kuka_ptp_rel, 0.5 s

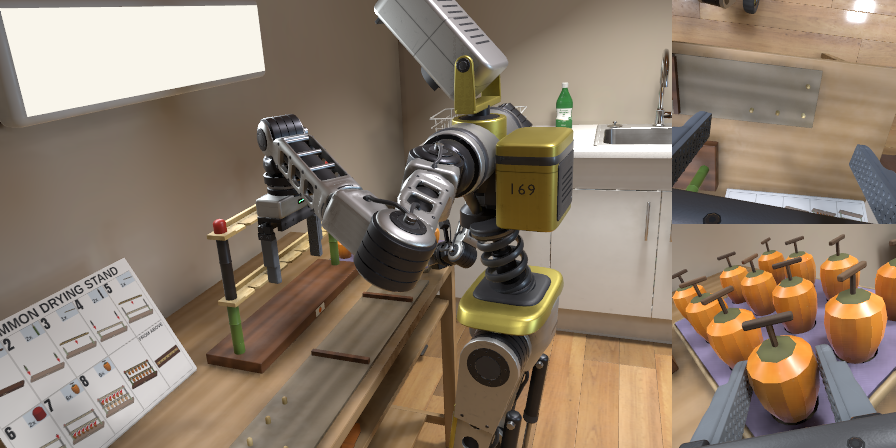R joints 44 59 -119 104 -36 -92 -37, 368 -397 830, 85 -46 -24, -48 -88 0, 50. L joints 106 107 -78 134 -74 113 -151, 220 400 1131, 0 0 -100, 0 100 0, 110. Torso joints 484. Base. Camera -331 1128 1489, 51 -80 -31, -85 -51 -9

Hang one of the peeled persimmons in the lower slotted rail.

R: PTP_REL {A1 4.71, A2 1.80, A3 -1.66, A4 6.37, A5 -0.80, A6 0.42, A7 -4.64}
R: GRIP(46.1)
L: PTP_REL {A1 -0.02, A2 -0.03, A3 -0.03, A4 -0.05, A5 -0.03, A6 -0.02, A7 -0.02}
